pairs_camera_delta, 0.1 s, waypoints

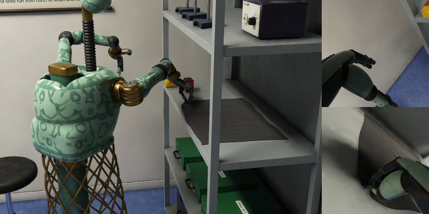R 119 -31 1980, 1 94 35, 93 12 -35, 0, tips 14 40 100, 18 48 104, 4 47 103. L -207 -175 2089, 2 94 34, -2 34 -94, 81, tips 13 10 103, 18 -89 104, 3 -89 105. Camera 665, -1 -94 -34

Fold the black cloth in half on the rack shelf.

R: position x=+2 y=-18 z=-33 rotation rx=-0.6 ry=+4.6 rz=+2.4 thumb thumb_x=+5 thumb_y=+28 thumb_z=-18 index index_x=-2 index_y=-25 index_z=-13 middle middle_x=+0 middle_y=-11 middle_z=-4 | L: position x=+0 y=+0 z=+0 rotation rx=+0.1 ry=+0.4 rz=+0.3
